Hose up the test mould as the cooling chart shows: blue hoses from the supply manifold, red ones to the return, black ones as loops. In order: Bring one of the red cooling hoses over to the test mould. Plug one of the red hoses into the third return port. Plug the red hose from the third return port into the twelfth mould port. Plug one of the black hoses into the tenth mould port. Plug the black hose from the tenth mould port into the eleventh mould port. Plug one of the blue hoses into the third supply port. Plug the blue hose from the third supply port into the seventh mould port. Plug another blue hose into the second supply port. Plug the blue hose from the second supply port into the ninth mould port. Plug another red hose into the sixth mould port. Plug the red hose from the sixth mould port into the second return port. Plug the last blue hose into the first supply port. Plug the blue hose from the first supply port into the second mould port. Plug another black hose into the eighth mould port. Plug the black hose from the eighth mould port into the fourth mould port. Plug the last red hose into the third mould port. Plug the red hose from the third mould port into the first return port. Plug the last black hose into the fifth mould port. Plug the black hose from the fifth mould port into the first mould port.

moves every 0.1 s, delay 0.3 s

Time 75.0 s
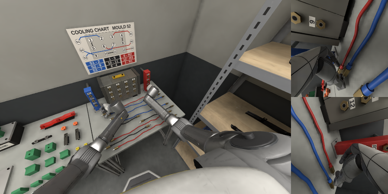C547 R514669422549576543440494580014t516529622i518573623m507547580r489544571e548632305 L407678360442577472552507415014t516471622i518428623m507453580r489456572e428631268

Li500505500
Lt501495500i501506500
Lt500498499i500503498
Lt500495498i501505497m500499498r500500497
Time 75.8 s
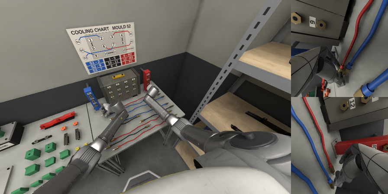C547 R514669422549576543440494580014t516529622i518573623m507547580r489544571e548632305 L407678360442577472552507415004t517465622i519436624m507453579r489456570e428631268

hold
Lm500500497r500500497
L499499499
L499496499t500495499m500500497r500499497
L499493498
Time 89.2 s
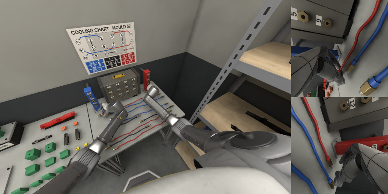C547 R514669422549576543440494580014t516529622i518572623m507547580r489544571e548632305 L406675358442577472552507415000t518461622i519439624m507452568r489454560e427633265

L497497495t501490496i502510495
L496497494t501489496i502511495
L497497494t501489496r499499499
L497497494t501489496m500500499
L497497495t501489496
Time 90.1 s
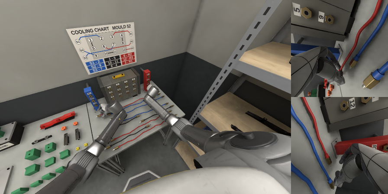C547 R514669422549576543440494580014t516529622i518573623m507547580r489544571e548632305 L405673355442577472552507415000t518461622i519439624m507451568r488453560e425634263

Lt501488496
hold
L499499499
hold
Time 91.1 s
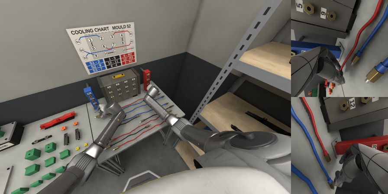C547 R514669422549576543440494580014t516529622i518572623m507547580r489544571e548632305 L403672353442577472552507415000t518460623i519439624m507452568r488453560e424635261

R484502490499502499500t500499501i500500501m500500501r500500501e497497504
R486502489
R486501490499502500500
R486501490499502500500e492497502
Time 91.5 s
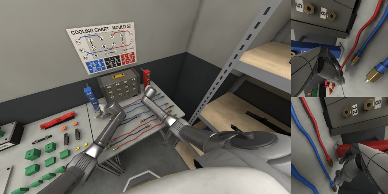C547 R509670420551576541442495581011t517532621i518570623m507547580r489543571e546632305 L403672353442577472552507415000t518460623i519439624m507452568r488453560e424635261

R486502491500502499500e495495505
R490504492500502499500
R492506495
R495507497e496498504
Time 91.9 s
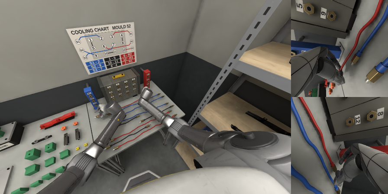C547 R504672416552576538444496583012t516531623i518571624m507547580r489543572e544632305 L403672353442577472552507415000t518460623i519439624m507452568r488453560e424635261

R498506498
R500505499e501496506
R500502499
hold
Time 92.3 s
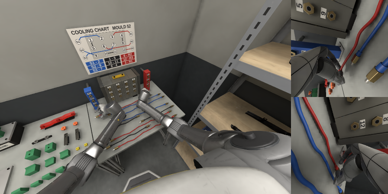C547 R501675414553576538446497584012t516531623i518571624m507547580r489543572e542632305 L403672353442577472552507415000t518460623i519439624m507452568r488453560e424635261

hold
hold
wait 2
R499499498
hold
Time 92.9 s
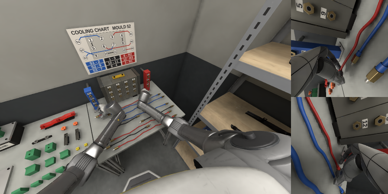C547 R501676414553576538446497584012t516531623i518571624m507547580r489543572e543631306 L403672353442577472552507415000t518460623i519439624m507452568r488453560e424635261

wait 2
R500499500
R498499502
R497499503
R497499503
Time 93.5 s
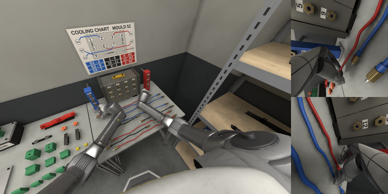C547 R500676414553576538446497584012t516531623i518571624m507547580r489543572e543631306 L403672353442577472552507415000t518460623i519439624m507452568r488453560e424635261

R498500503
R498500503
R499501502
R500501500
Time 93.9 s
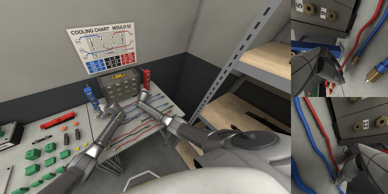C547 R499676416553576538446497584012t516531623i518571624m507547580r489543572e542630307 L403672353442577472552507415000t518460623i519439624m507452568r488453560e424635261

R500501499
R500501499
R500499499
hold
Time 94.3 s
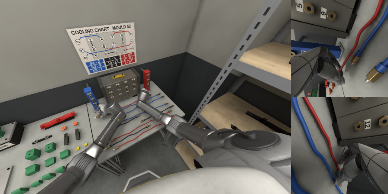C547 R499677417553576538446497584012t516531622i518571624m507547580r489543572e541630308 L403672353442577472552507415000t518460623i519439624m507452568r488453560e424635261

hold
hold
hold
hold
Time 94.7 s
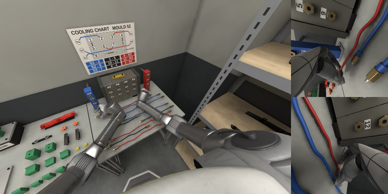C547 R499677417553576538446497584012t516531622i518571624m507547580r489543572e541630308 L403672353442577472552507415000t518460623i519439624m507452568r488453560e424635261

R502499499t500502500i500498500
R503499500t501505500i501495500
R503499499t501505500i501495500
R502499497t501505500i501495500
Rt501505500i500495500
R501499496t501505500i500495500
Rt501505500i500494500
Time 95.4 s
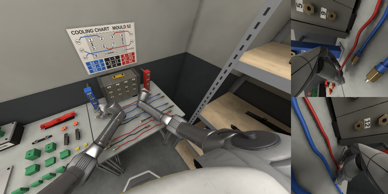C547 R500677417553576538446497584006t517535622i519567624m507547580r489543572e541630308 L403672353442577472552507415000t518460623i519439624m507452568r488453560e424635261

Rt500501499i500498499
Rt500504498i501494497m500500499r500500498
Rt501509496i502490494m500500497r500500497
Rt501512496i502488494m500500496r500500497
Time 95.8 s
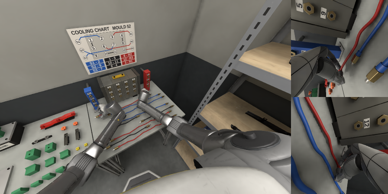C547 R500677416553576538446496584000t518539623i519563625m507547580r489543572e542630307 L403672353442577472552507415000t518460623i519439624m507452568r488453560e424635261

R500499499t501510496i502491495r500500497
Rt500506498i501494497m500500497r500500497
Rt500505498i501495498m500500497r500500497
Rm500500497r500500497
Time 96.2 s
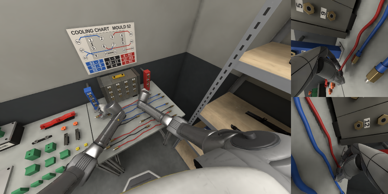C547 R500677416553576538446497584000t518540622i519562623m507547578r489543569e542630307 L403672353442577472552507415000t518460623i519439624m507452568r488453560e424635261

R500497499m500500497r500501497
R500494499m500500497r500501497
R501492498
R502491496m500501497r500501498
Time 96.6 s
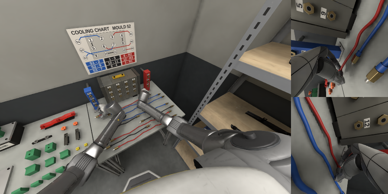C547 R500677416553576538446497584000t518539622i519562623m507547573r489544565e542630307 L403672353442577472552507415000t518460623i519439624m507452568r488453560e424635261

R502490493
R501488492
R501489491
R502491492
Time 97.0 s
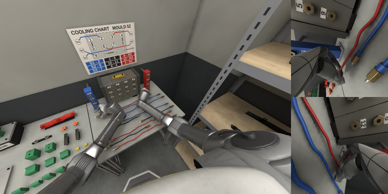C547 R501674415553576538445497584000t518539622i519562624m507547570r489545562e543631307 L403672353442577472552507415000t518460623i519439624m507452568r488453560e424635261

R501495494
Lt501488495i502512494
R500498499
R500498499500501500500
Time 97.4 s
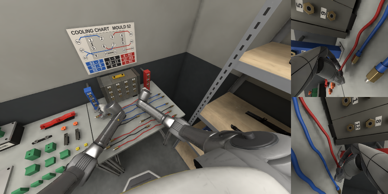C547 R501671412553576538445496584000t518539622i519562624m507548569r489545561e545632305 L403672353442577472552507415000t518460623i519439624m507452568r488453560e424635261

hold
hold
hold
R502492496499496499500t501507498i501494497r500501500 L503493498500503500500
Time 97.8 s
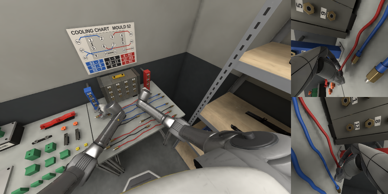C547 R501671412553576537446497584000t518539622i519562624m507548569r489545561e545632305 L403672353442577472552507415000t518460623i519439624m507452568r488453560e424635261

R504485492497492498500t501510497i502491496 L507487497499507500500
R507476487496489496500t501511496i502490495m500501499r500501499 L512480496498511499500
R508472484495487495500t501512495i502488494 L516475496498513499500
R508472486495486495500t501515494i502486492 L517472496499515500500e486500495
R506478489494486494500t502517493i503483491 L516473495498515500500t502486494i503514492e479497497
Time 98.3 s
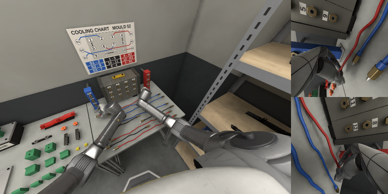C547 R502668411552576539442499581000t518540622i519562624m507548569r489546561e548633304 L404670353441576474548507412000t518460623i519439624m507452568r488453560e424636259

R505485493495486492500t502519492i504481490 L515477497498515499500t502483493i504516491
R505490496495486491500t502521490i504479488 L515481500498514499500t502481492i504519490e482495501
R506494499495486491500t503524489i505477486 L515486501499514500500t502482492i504518490e478493503
R506496501495486491500t503524488 L515488502500515500500t502481491
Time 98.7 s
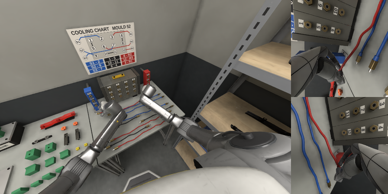C547 R505658406550575544427509568000t518540622i519562624m507549568r489546561e557632306 L411660352437576485529505404000t518460623i519439624m507452568r488453560e418637256

R504497501496486491500t503524488 L515489502500515499500t502478490i504521487
R505497500496487491500t503524488i505477485 L516489503500515499500t503476489i505523486e497499498
R505497500496487491500t503525488 L516490503500515499500t503477489i505522486
R504497500496486491500t503525488 L516491504500515500500t502481491i503519489
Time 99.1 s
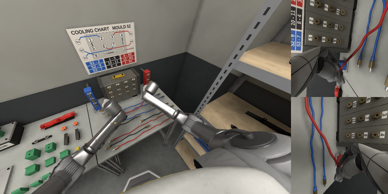C547 R507655405550571549417523551000t518540622i519561624m507549568r489546561e564628310 L417654353435576497508503400000t518460623i519439624m507452567r488453560e411635256

R504497501496486491500t503525488 L515491504500515500500t502478490i504521487
R505498501496487490500t503525488 L515490504500515500500t502479491i504520488
R505498501496487490500t503525488 L515490504500515499500t503478490i504521487
R504498500496486491500t503525488 L515491504500515499500t503476488i504523485
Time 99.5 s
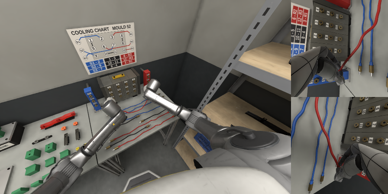C547 R509655406549567556413536533000t518541623i519561624m507549568r489546561e569623314 L424650355436576511487503401000t518460623i519440624m507452567r488453560e408635255

R504498500496486491500t503525488 L515491505500515499500t503475487i505524484
R504498501497487491500t503525488 L515491506500515500500t503475487
R502500503499487491500t503525488 L515492508500515500500t503475487
R500502504500487491500t503522489i505478487m500500499 L513494509500514499500t503475487
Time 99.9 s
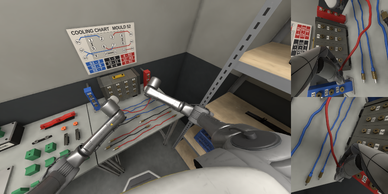C547 R511654407547563562415550514000t518541623i519561624m507549568r489546561e572617318 L430646358440577524466503406000t518460623i519440624m507452567r488453560e405633256

R499501503500491494500t502517493i504483491r500501499 L508497506500509499500t503475487
Rt501512495i502488494 Lt503475487
Rt501512495 Lt503477489i505522486
Rt501512495 Lt502482492i503517490r500500499
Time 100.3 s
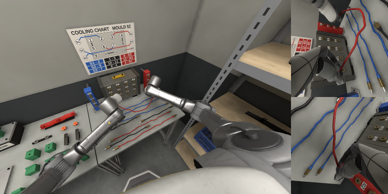C547 R512655409542558569421561497000t518541623i519562624m507549568r489546561e574613322 L436644362446577536447502415000t518460623i519440624m507452567r488453560e401630258

R500499499t501512495r500499500 L500499499501501500500t501487495i502512494m500499499
R499502502501495497500 L505499505501506500500t501487495
R498504504502489493500 L511499511500512500500t501487495
R498505506503486491500 L513499515500515500500t502486494i503513493m500500501r500500501
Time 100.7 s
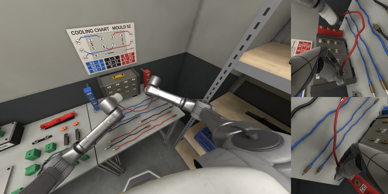C547 R512655409541558570422563494000t518541623i519562624m507549567r489547560e574612322 L437644363448577537444502417000t518460623i519440624m507452567r488453560e401630258

R499505506503486491500t502513494i503487493 L514499515500515499500t502484493i503516491
R499505505502486491500t502516493i503484491 L514499515500515499500t502481492i503518490
R498505505502486491500t502518492i504482490 L514499514500516499500t502480491i502520488
R498504505502487492500t502516493i502484491 L512499513500514499500t503478490i501522486
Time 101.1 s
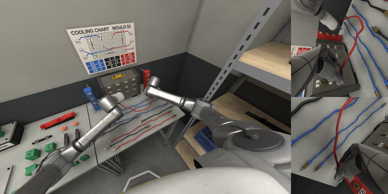C547 R511657411537553577429569487000t518541623i519562624m507549567r489547560e574611324 L441644367453576544434502425000t518460623i519440624m507451567r488453559e399627261

R499503504502489493500t501515494i502485492 L509499512500512499500t503475488i503524484
R499502503502492494500t501512495i502488494 L507499508500509500500t503475487
R500501502501494496500t501512495 L505498505500507500500t503475487
Rt501512495 L503498502t503477489i505522486
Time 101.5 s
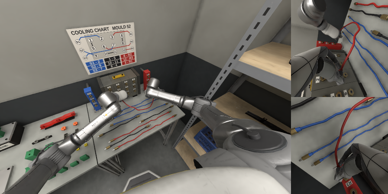C547 R511659414527546584442578476000t518541623i519562624m507549567r489547560e574608325 L447644374463577553420503440000t518460623i519440624m507451568r488453560e396621266

Rt501512495 Lt502480491i504519489
Lt502485494i503514492m500500499r500500499
Lt501487495i502512494
Lt501487495
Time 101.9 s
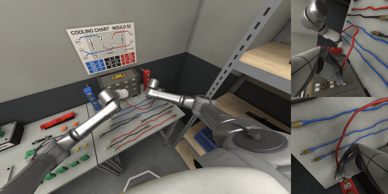C547 R511660416522543587449581473000t518541623i519562624m507549567r489547560e575607326 L449644377469577556414502449000t518460623i519440624m507451568r488453560e395618269

Lt501488495m500501500
Lt501487495r500500501
Lt501489495i502511494
Lt501486494i503513493m500500501
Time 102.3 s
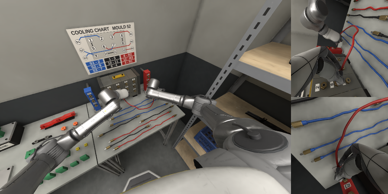C547 R511660416522544587449581473000t518541623i519562624m507549567r489547560e575607326 L450644377469577556414503449000t518460623i519440624m507451567r488453559e395618269

Lt501484493i502515491
Lt502482492i502517490
Lt502480490i504519487
Lt502479489i504520486
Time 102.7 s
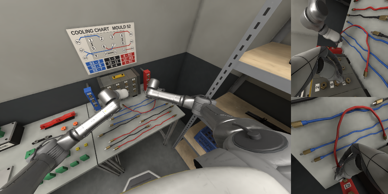C547 R511660416522544587449581473000t518541623i519562624m507549567r489547560e575607326 L450644377469577556414503449000t519455621i522445622m507452567r488453560e394618269

Lt502479489
Lt502479489
Lt502479490
Lt502479490
Lt502479490
R498498499502499500500 Lt502479489
R500498499500500500500 Lt502479489
R501499498 Lt502479489
Lt502479490
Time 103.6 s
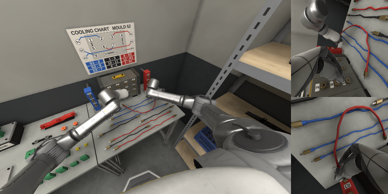C547 R511660416522543587449581473000t518541623i519562624m507549567r489547560e575607326 L449644377469577556414503449000t519455621i520445622m507451568r488453560e395618269

Lt502479490
Lt502479490
R499498499 Lt502479489
R498498500501499501500 Lt502479489
R497498501503499501500 Lt502479489
R497498502504498502500 Lt502479490
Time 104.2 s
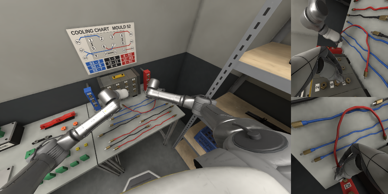C547 R511660416522544587449581472000t518541623i519562624m507549567r489547560e575607326 L450644377469577556414503449000t519454621i520445622m507451568r488453560e394618269

R496497502505497502500 Lt502479490
R496497503505497502500 Lt502479489
R496498502504498502500 Lt502479489
R497499501503498502500 Lt502479489
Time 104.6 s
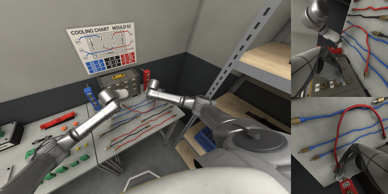C547 R510660417519541589447581474000t518541623i519562624m507549567r489547560e575607326 L450644377469577556414503449000t519454621i520445622m507451568r488453560e395618269

R497499500 Lt502479490
Lt502479490
R499498499 Lt502479489
Lt502479489
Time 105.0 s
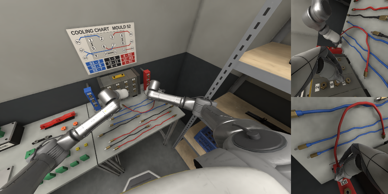C547 R508659418516537592446581477000t518541623i519562624m507549567r489547560e576608325 L450644377469577556414503449000t519455621i520445622m507451568r488453560e395618269

Lt502479489
Lt502479490
R499498500 Lt502479490
Lt502479489
R498499501 Lt502479489
Lt502479489
R499499500 Lt502479490
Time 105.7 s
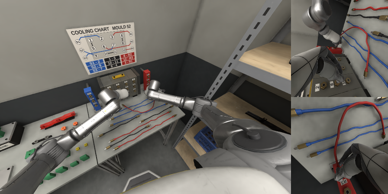C547 R508659419515537592446581477000t518541623i519562624m507549567r489547560e575608325 L449644377469577556414503449000t519454621i520445622m507451568r488453560e394618269

R499498500 Lt502479490
Lt502479489
R499498500 Lt502479489
R499498501 Lt502479489
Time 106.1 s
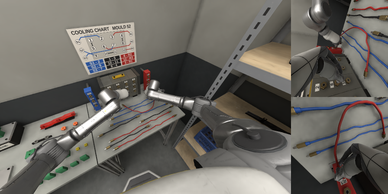C547 R507659419515537592446581477000t518541623i519562624m507549567r489547560e575608325 L450644377469577556414503449000t519454621i520445622m507451568r488453560e395618269

Lt502479490
R499499500 Lt502479490
R498499500 Lt502479489
Lt502479489
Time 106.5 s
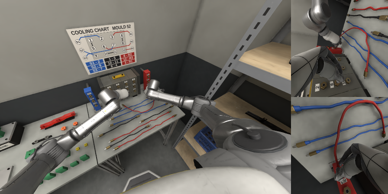C547 R507659420515537592446581477000t518541623i519562624m507549567r489547560e574608326 L450644377469577556414503449000t519455621i520445622m507451568r488453560e395618269

R498498500 Lt502479489
Lt502479490
R498498501 Lt502479490
Rt502513494i503487493 Lt502479489
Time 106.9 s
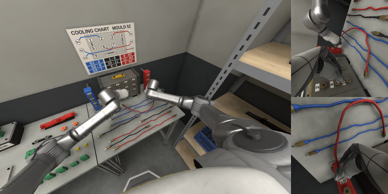C547 R507659420515537592446581477000t518541623i519562624m507549567r489547560e573608326 L450644377469577556414503449000t519455621i520445622m507451568r488453560e395618269

R498499501t502513494 Lt502479489
R500499499t502517493i503483491 Lt502479489
Rt502517493 Lt502479490
Rt502517493 Lt502479490
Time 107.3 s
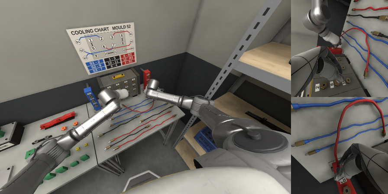C547 R506659421515537592446581477000t518541622i520562624m507549567r489547560e573608326 L449644377469577556414503449000t519454621i520445622m507451568r488453560e394618269

Rt502517493 Lt502479489
Rt502517493 Lt502479489
Rt502517493 Lt502479489
Rt502520491i499481488 Lt502479490
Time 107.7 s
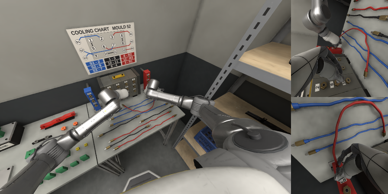C547 R506659421515536592446581477000t518541622i524561625m507549567r489547560e573608326 L449644377469577556414503449000t519454621i520445622m507451568r488453560e394618269

Rt503523489i500479486 Lt502479490
R500499499t503525488i501477484 Lt502479489
R499498501t502521490i503480488 Lt502479489
Rt502521490 Lt502479489
R498497501t503523489i504478487 Lt502479490
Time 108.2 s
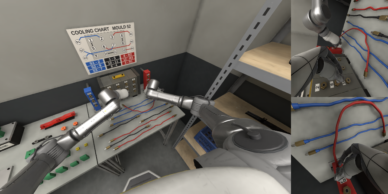C547 R506659421515536592446581477000t518540623i520561624m507549567r489547560e573608326 L449644377469577556414503449000t519454621i520445622m507451568r488453560e394618269

R498498502t503525488i504477485 Lt502479490
Rt503525488 Lt502479489
R498498503t503525488 Lt502479489
R498498502t503525487 Lt502479489
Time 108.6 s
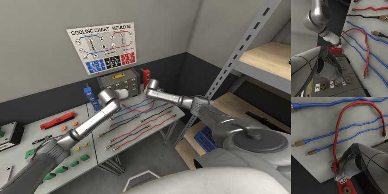C547 R506659421515537592446581477000t518540623i520561624m507549567r489547560e573608327 L449644377469577556414503449000t519454621i520445622m507451568r488453560e394618269

R498498502t503525487 Lt502479490
R498498502t503525487 Lt502479490
R498498503t503525488 Lt502479489
R497498503t503525488 Lt502479489
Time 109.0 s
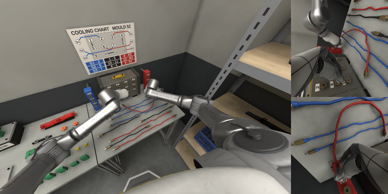C547 R506659422516537592446581477000t518541623i520561624m507549567r489547560e572607327 L449644377469577556414503449000t519454621i520445622m507451568r488453560e394618269

R497498503t503525488 Lt502479489
R497498504t503525488 Lt502479490
Rt503525488 Lt502479490
R499499499500500500500t503525488i504476485 Lt502479489
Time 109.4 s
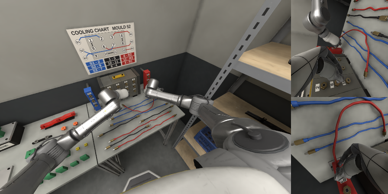C547 R506659423516537592446581477000t518541623i520561624m507549567r489547560e571607327 L449643377469577556414503449000t519454621i520445622m507451568r488453560e394618270

Rt503525488 Lt502479489
Rt503525487 Lt502479489
Rt503525487 Lt502479490
Rt503525487 Lt502479490
